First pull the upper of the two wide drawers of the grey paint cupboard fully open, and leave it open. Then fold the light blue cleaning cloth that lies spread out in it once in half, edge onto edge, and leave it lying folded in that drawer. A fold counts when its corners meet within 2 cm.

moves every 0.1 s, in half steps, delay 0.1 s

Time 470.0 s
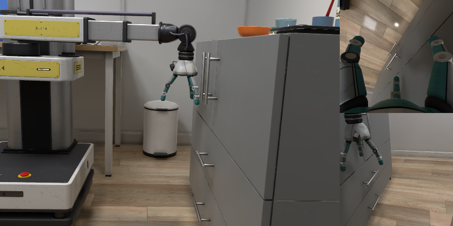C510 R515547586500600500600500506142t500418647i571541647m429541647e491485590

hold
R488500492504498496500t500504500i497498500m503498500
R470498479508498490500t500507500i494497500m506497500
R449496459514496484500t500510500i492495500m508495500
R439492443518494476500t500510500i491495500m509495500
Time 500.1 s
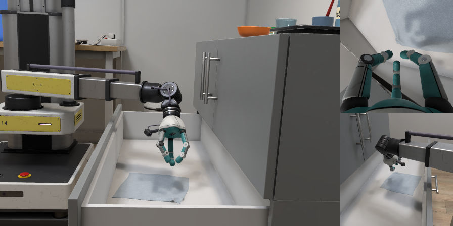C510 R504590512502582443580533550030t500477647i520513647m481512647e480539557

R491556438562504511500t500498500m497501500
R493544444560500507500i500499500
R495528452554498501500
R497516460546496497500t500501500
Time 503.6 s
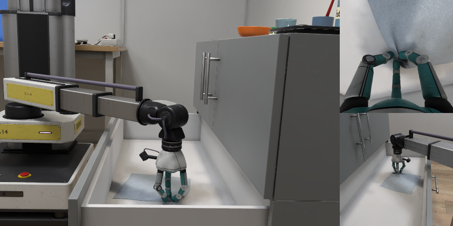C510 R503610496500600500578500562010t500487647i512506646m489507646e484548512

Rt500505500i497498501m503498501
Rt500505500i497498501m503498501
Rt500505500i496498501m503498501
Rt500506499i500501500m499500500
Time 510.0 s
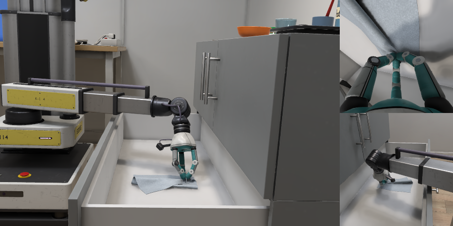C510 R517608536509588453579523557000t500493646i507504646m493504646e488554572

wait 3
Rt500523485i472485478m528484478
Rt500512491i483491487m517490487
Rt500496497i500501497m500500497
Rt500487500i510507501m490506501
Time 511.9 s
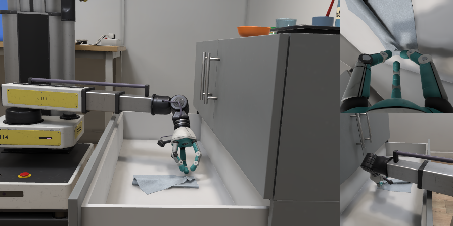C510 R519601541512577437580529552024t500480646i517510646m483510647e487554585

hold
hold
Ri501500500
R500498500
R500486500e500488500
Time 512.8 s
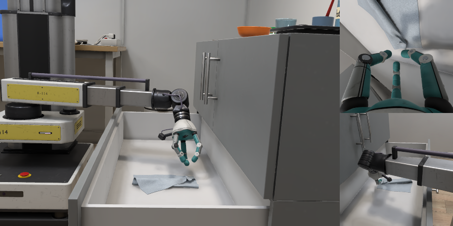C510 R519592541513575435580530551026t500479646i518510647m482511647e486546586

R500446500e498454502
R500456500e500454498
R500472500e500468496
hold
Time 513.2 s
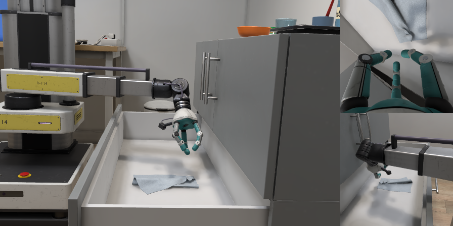C510 R519583541513576436580530551026t500479646i518510647m482511647e487537586

hold
hold
hold
R498500498t500499500m499500500
R494504492504508496500t500497500i502502500m497501500
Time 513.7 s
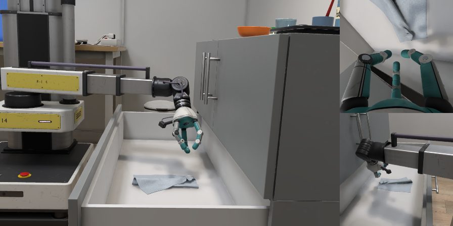C510 R519583541513576436580530551026t500479646i518510647m482511647e486537586

R488510484508516492500
R480516474514526490500
R471522466520534486500
R465526459526546482500i501500500
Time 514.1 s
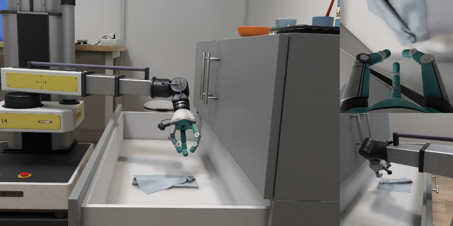C510 R515587537508580441590519539031t500476646i520512647m479512647e486537579

R459528455530554477500
R457528455530558479500
R457526457530560479500
R459524461530560481500
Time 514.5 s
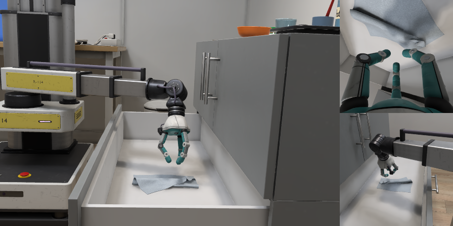C510 R506593528500591457600500502032t500476646i521512647m479512647e482537563

R459522463528560482500
R459518465528560484500
R459516465528560486500
R461514467528562488500
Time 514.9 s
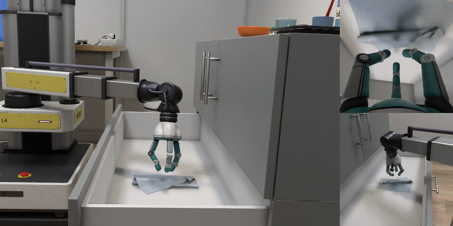C510 R497597521498597477591492459032t500476646i521512647m479512647e477537547

R463510469526560490500
R468506475524552492500
R474502478520544494500
R482500484516534494500
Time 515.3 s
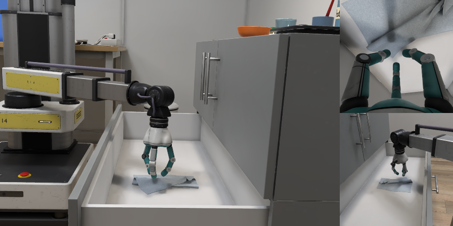C510 R491598516499600495568497427032t500476646i521512647m479512647e471537533

R488500488510524496500
R492500494
R496500498502504500500
hold
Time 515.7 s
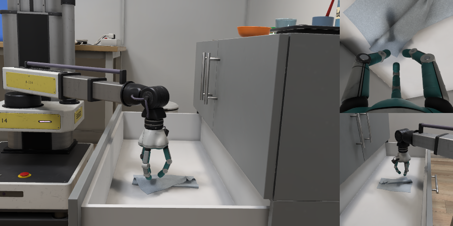C510 R489598515500600500559499419032t500476646i521512647m479512647e468537529

hold
hold
R500510500e502510500
R500528500e502528500
R500544500e502542500
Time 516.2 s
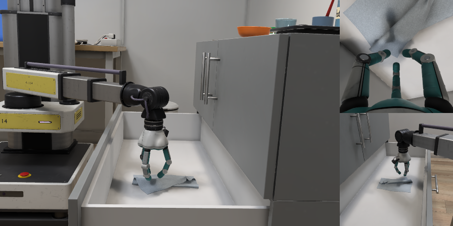C510 R489601515500600500559500419032t500476646i521512647m479512647e468539529

R500548500e502548500
R500544500e502544500
R500530500e502532500
R500514500
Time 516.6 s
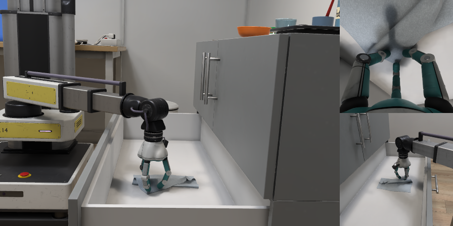C510 R489609515500600500559500419032t500476646i521512647m479512647e468547529

hold
Rt500499501m499501501
hold
Ri501501501m498501501
Rt500500501i500500501m500500501
Rt500503501i497498501m503499501
hold
Rt500503501i497498501m503498501
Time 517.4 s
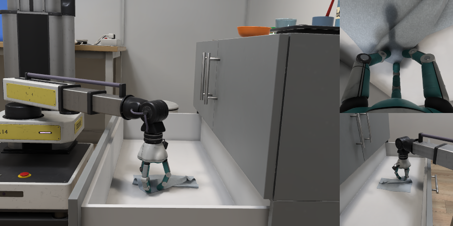C510 R489610515500600500559500419026t500479646i518511646m482511646e469548529

Rt500503501i497498501m502498501
Rt500503501i497498501m502498501
Rt500503501i497498501m502498501
Rt500503501i497498501m502499501
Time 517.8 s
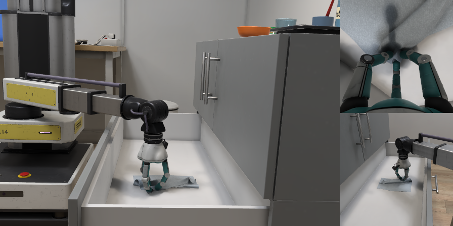C510 R489610515500600500559500419015t500485646i513508646m486508646e469548529

Rt500503501i497498501m502499501
Rt500503501i497498501m502499501
Rt500503501i497498501m503499501
Rt500503501i501501501m498502501
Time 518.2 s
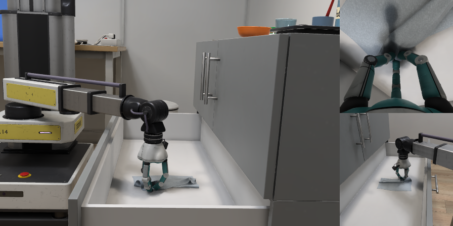C510 R489610515500600500559500419007t500490646i510505646m488506646e469548529

Rt500505498i493497497m506497497
R502502498t500514492i482490488m518490489
Rt500521486i473484479m527484480
Rt500522486i473483478m527483479
hold
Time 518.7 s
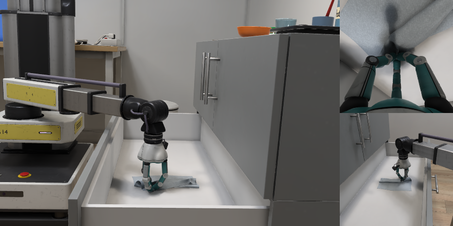C510 R489610515500600500559500419003t500492645i507505645m491507645e469548529

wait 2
R502492498e500492500
R502484498e500484500
R500482500e500482500
hold
R500498500
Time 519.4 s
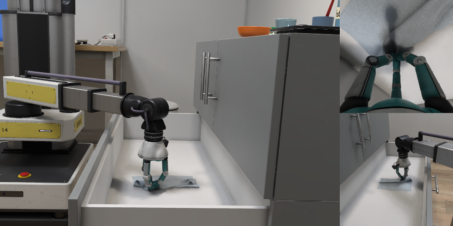C510 R489607515500600500559500419001t500492645i507505645m492505644e468546529

hold
hold
hold
R500500500494500498500
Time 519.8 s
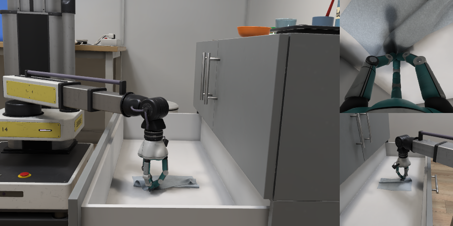C510 R489607515500600500559500419001t500492645i507505645m492505644e469546529

R498498502486500494500
R496496504478500490500
R496492508472500488500
R496488510470500489500
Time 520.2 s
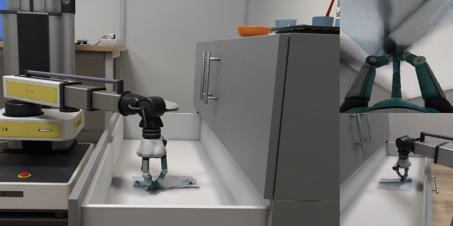C510 R489607515506599486559485420001t500492645i507505645m492505644e464546538

R494484512470498487500
R494480518470498487500
R490476522468500487500
R488472526468500487500
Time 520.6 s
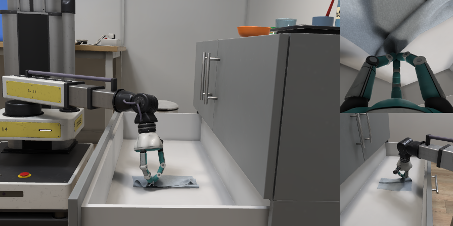C510 R488603518515592465557463426001t500492645i507505645m493505644e457546552

R487468530468500487500
R485464536468500487500
R483462540470500487500
R485468536476500488500
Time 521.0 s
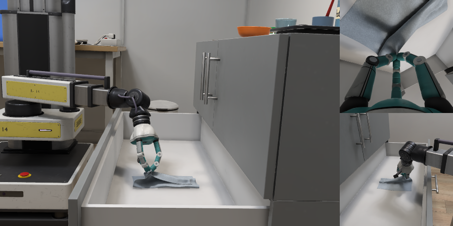C510 R485595524523580445552442437001t500492645i507505645m493504644e448546568

R488476528482500492500
R494486514490500496500
hold
hold
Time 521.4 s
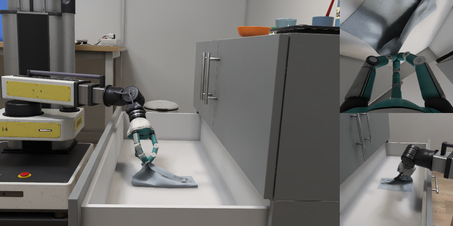C510 R483592528526575439550435442000t500492645i507505645m493504644e444546575

R500500500
hold
hold
R500502500
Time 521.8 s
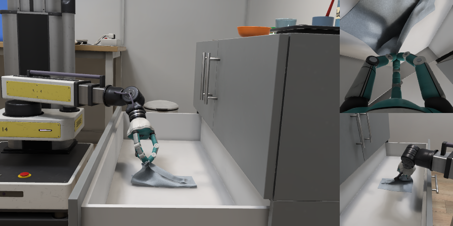C510 R483592528526575439550435442000t500492645i507505645m493504644e444546575

R500514500e500514500
R500530500e500530500
R500540500e500540500
R500536500e500538500
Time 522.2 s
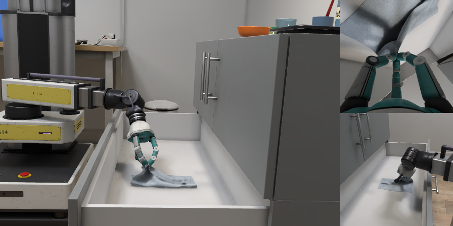C510 R483597528526575439550436442000t500492645i507505645m493504644e444551575

R500522500e500524500
R500508500
hold
hold
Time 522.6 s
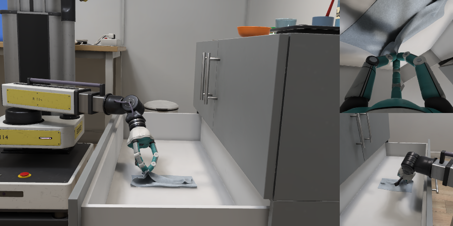C510 R483600528526575439550436442000t500492645i507505645m493504644e444554575

hold
R496502504
R494506510504500502500
R490510518508500504500
R490514522510500504500
